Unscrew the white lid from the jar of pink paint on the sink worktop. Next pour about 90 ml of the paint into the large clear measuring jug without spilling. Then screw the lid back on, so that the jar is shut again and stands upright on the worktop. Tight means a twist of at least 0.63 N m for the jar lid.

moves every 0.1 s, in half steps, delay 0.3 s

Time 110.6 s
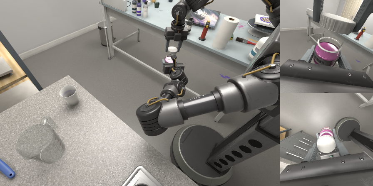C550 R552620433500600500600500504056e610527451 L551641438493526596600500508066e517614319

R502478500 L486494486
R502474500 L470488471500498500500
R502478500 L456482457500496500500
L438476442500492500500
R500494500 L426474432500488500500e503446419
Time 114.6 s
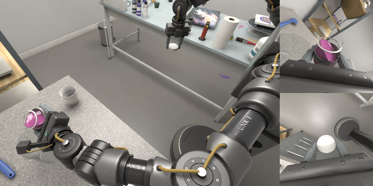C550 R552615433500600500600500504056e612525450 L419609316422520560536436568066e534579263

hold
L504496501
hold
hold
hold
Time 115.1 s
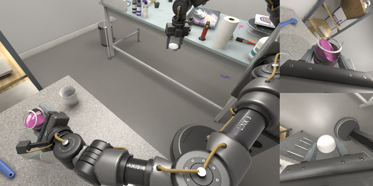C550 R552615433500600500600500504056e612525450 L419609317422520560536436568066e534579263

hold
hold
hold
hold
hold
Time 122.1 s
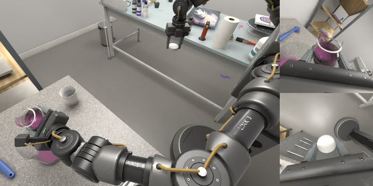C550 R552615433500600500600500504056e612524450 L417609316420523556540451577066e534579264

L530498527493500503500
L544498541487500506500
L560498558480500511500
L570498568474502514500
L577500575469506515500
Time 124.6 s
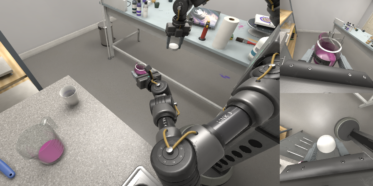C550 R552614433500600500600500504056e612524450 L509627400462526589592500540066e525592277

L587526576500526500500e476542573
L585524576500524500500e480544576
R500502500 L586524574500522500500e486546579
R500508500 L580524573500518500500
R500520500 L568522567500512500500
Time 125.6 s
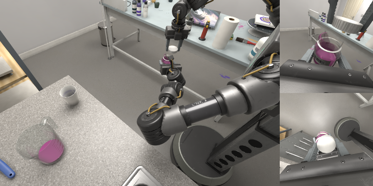C550 R552621433500600500600500504056e610528452 L549640436492526596600500508066e519616314

hold
hold
hold
hold
hold
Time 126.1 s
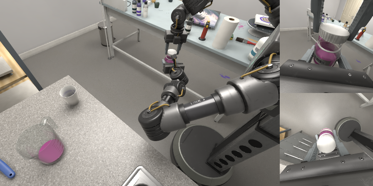C550 R552624433500600500600500504056e609530452 L551640438492526596600500508066e520619317

L500500500
hold
hold
hold
hold
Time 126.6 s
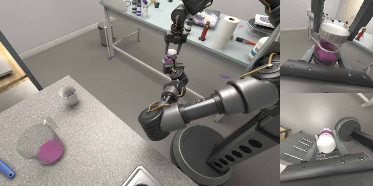C550 R552624433500600500600500504056e609530452 L551641438492526596600500508066e520619317

hold
hold
hold
hold
R500506498
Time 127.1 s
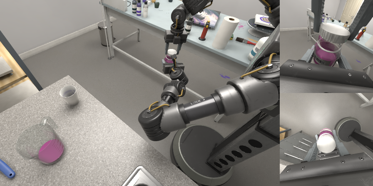C550 R552624433500600500600500504056e609530452 L551641438492526596600500508066e520619317

R500512498
R500514500
R500512500
R502512500
R502510500
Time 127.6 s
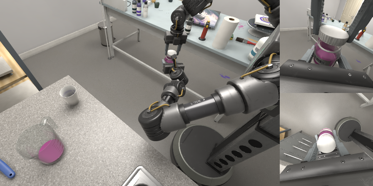C550 R552626433500600500600500504056e609531452 L551641438492526596600500508066e520619317

R502506500
L500500500500500498500
hold
hold
hold
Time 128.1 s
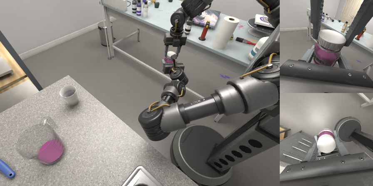C550 R552628433500600500600500504056e608532453 L551641438492526596600500508066e520619317

hold
hold
hold
R502502500500508500500
R502502500500546500500
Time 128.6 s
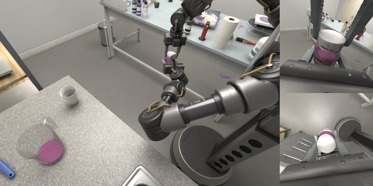C550 R552628433500600500600500504056e608532453 L551641438492526596600500508066e520619317

R500502500500588500500
R500502500500612500500
R500502500500618500500
R502502500502618500500 L500498500
R502502500502618500500
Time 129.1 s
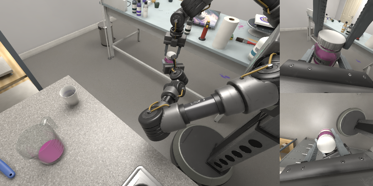C550 R552628433500600500589500454056e607536455 L551641438492525596600500508066e520619317

R500502500502618500500
R500504500500618500500e497516508
R500504502500618500500e497510504
R502502502502618500500e500502500
R502502502502620500500e498502498
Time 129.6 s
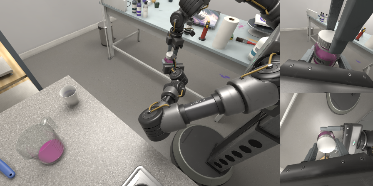C550 R552628433500600500505500400056e606542459 L551641438493525596600500508066e520619317

R502502502500620500500e498500498
R502502502500618500500e498500498
R502502502500618498500e499500496
R502504502500618498500e496504497
R502504502500618498500e498502498
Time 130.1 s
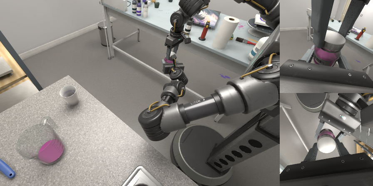C550 R552629433499600500417499445056e606542459 L551641438493526596600500508066e520618317

R502504502500618500500e498500498
R502502502500618500500e498504500
R502502500500618498500e500502500
R502504500500620498500e498506500
R502504500500620500500e500504502
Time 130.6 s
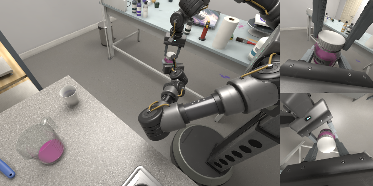C550 R552629433499600500410499543056e606543459 L551641438493526596600500508066e520618317

R502504500498614500500e502498500
R502502502498588500500
R502500502498564500500
R502502502500538500500
hold
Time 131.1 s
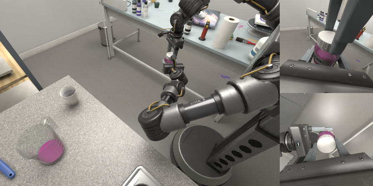C550 R552629433500600500482500598056e606543459 L552641438495526596600500506066e520618317

hold
hold
R502502502500518500500
R502502502500526500500
R501502504502524500500
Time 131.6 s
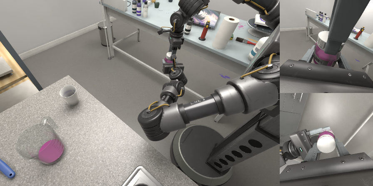C550 R552629433500600500496500600056e606544460 L552641438495525597600500505065e520618316

hold
R500502502
hold
hold
hold
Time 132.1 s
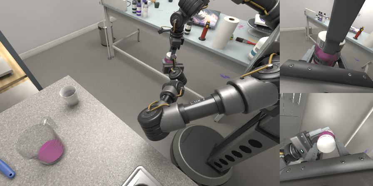C550 R552629433500600500505500600056e605544460 L552641438496525597600500504065e519617316

hold
hold
hold
hold
hold
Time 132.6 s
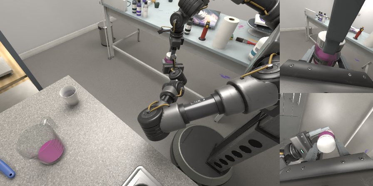C550 R552629433500600500505500600056e605544460 L552641438496525597600500504065e519617316

hold
hold
hold
hold
hold
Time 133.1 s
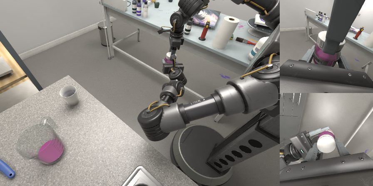C550 R552629433500600500505500600056e605544460 L552641438496525597600500504065e519617316

hold
R502502502500508500524
hold
hold
hold
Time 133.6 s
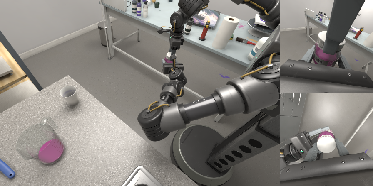C550 R552629433500600500505500600056e605544460 L552641438496525597600500505065e519617316

hold
hold
R500496500
R500484500
R502468502e509468493
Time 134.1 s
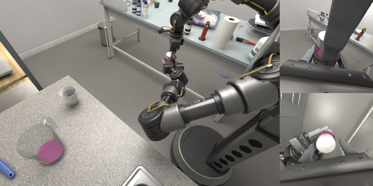C550 R552629433500600500508500600080e605545460 L551641438492526596600500508065e520619317

R507450507501500504500e522450503
R514438514502500512500 L501498496
R514448516503500523500 L496498489
R512466516503500531500 L489498478500498500500
R508478513505500535500 L476500458500496500500e501482456
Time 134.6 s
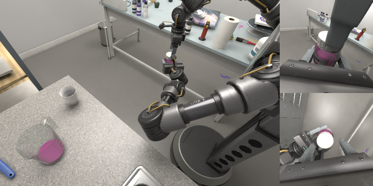C550 R553620434496600501508499600080e610536462 L551641437492526596600500508065e520618317

R508478513504500537500 L464502436500494500500e504474434
R510478514504500537500 L454502416500492500500e510466412
R512478514504500537500 L452504407500490500500e515462401
R514480516504500537500 L450502407500490500500e521458404
R514482516502500537500 L450502407500490500500e525452407
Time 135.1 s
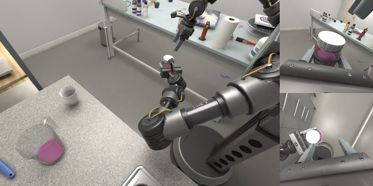C550 R555613438466594505509498600080e621532476 L544641425489526596599500512065e520613302

R512484516503500535500 L448502409500490500500e528448413
R510484514503500531500 L446504408500490500500e529444418
R510484512504500527500 L446502408500492500500
R511486510503500521500 L446502405500490500500
R511490510502500514500 L446500405500490502500
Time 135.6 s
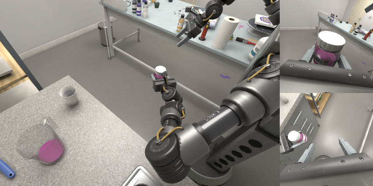C550 R559608442439578509510497599080e629531485 L530642401480526595598500521065e526600279

R509492509 L446500405500490502500
R505496507 L448502407500490500500
R501498504500500500500 L446504405500490500500
L446504405500490500500
L444502402500490500500
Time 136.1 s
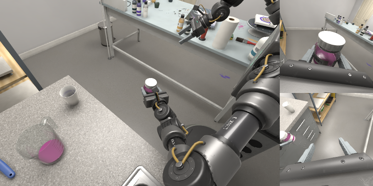C550 R561606444430571510510496599080e632530488 L515642377472526592596500529065e536586263

L444500402500490500500
R502500500 L444500402500490500500
L448500405500490500500
L448500405500490500500
L448502405500490502500
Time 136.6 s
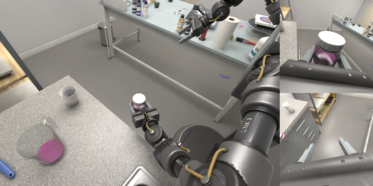C550 R561606444430571510510496599080e632530488 L501643352465526590593500537065e543574255

L448504407500490502500e509496491
L451512409500490500500e505506495
L456520422500490500500e498514502
L469536442500492500500
R500500500 L481544469502494500500
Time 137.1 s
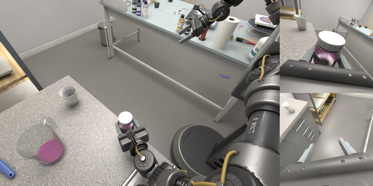C550 R561606444430571510510496599080e632530488 L487644328457526587590500544065e546571253

L492540487500496500500
L496526497500496500500
L500512500
hold
hold
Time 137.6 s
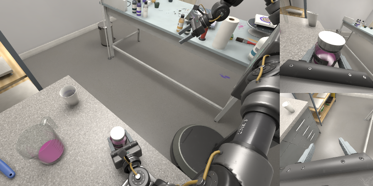C550 R561606444430571510510496599080e632530488 L482653319453526584587500549065e542578256

hold
hold
hold
hold
L500500500498500500535
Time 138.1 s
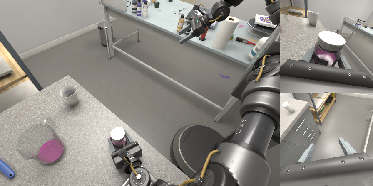C550 R561606444430571510510496599080e632530488 L482653319453525584587500549065e542579256

hold
hold
hold
hold
hold
